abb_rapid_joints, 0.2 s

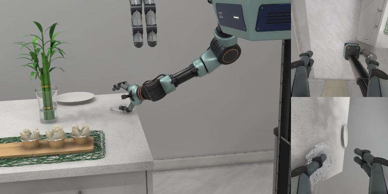R joints -21 33 85 -55 -46 109, 417 -618 969, 59 -75 -30, 17 -24 95, 69, tips 0 -41 145, 12 44 147, -12 44 147. L joints -6 142 117 -43 63 -72, 411 362 1343, 0 0 -100, 0 -100 0, 126, tips 0 75 145, 12 -74 147, -12 -74 147. Torso joints 906. Camera 485 1097 1415, -10 -96 -25, -99 12 -4
T_ROB_R: MoveAbsJ [-20.7,33.1,85.1,-55.5,-45.8,108.9], vmax, fine, tool0;
T_ROB_R: g_MoveTo 68.7;
T_ROB_R: Set_thumb [0.0,-41.5,145.2];
T_ROB_R: Set_index [11.5,44.3,146.7];
T_ROB_R: Set_middle [-11.5,44.4,146.7];
T_ROB_L: MoveAbsJ [-6.4,142.3,117.3,-43.2,62.6,-71.6], vmax, fine, tool0;
T_ROB_L: g_MoveTo 126.1;
T_ROB_L: Set_thumb [0.0,75.1,145.4];
T_ROB_L: Set_index [11.5,-74.1,146.5];
T_ROB_L: Set_middle [-11.5,-74.1,146.5];
Set_torso [905.9];

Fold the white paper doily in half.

T_ROB_R: MoveAbsJ [-20.6,33.0,84.7,-55.4,-45.6,108.9], vmax, fine, tool0;
T_ROB_R: g_MoveTo 77.7;
T_ROB_R: Set_thumb [0.0,-50.6,145.3];
T_ROB_R: Set_index [11.5,44.7,146.7];
T_ROB_R: Set_middle [-11.5,44.7,146.7];
T_ROB_L: MoveAbsJ [-6.5,142.5,117.3,-43.0,62.5,-71.6], vmax, fine, tool0;
